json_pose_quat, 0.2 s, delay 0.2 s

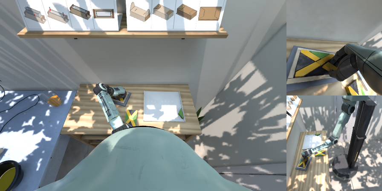R 644 199 65, 0 0 -100, 65 -76 0, 17, tips 19 35 148, 31 71 150, 8 72 150, -13 50 72. Base. Head 0 56. Camera 101 0 891, 56 0 -83, 0 -100 0
{"arm": {"position": [0.644, 0.199, 0.065], "rotation": [0.000, -0.939, -0.344, 0.000], "gripper": 0.017, "thumb": [0.019, 0.035, 0.148], "index": [0.031, 0.071, 0.150], "middle": [0.008, 0.072, 0.150], "ring": [-0.013, 0.050, 0.072]}, "base": [0.000, 0.000, 0.000], "head": [-0.002, 0.977]}

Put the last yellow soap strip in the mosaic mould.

{"arm": {"position": [0.647, 0.199, 0.064], "gripper": 0.002, "thumb": [0.020, 0.041, 0.147], "index": [0.031, 0.068, 0.149], "middle": [0.008, 0.069, 0.149]}, "head": [0.001, 0.978]}
